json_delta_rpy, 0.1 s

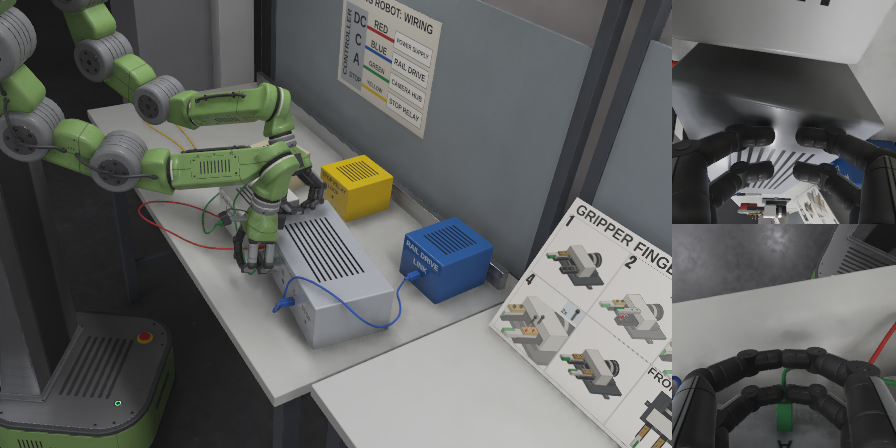R 526 -204 842, -20 -13 -97, -45 89 -3, 0, tips 18 -6 129, 18 4 129, -18 7 131, -18 -8 131. L 632 -86 916, 36 -39 -85, 75 67 1, 16, tips 18 17 127, 18 -15 126, -18 -16 130, -18 16 130. Base. Camera 709 -1270 1726, 0 82 -57, 100 5 7

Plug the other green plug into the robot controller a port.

{"right": {"thumb": {"thumb_x": 0.0, "thumb_y": -10.0, "thumb_z": 6.0}, "index": {"index_x": 0.0, "index_y": 14.0, "index_z": 8.0}, "middle": {"middle_x": 0.0, "middle_y": 15.0, "middle_z": 9.0}, "ring": {"ring_x": 0.0, "ring_y": -14.0, "ring_z": 9.0}}, "left": {"grip": 0.14}}
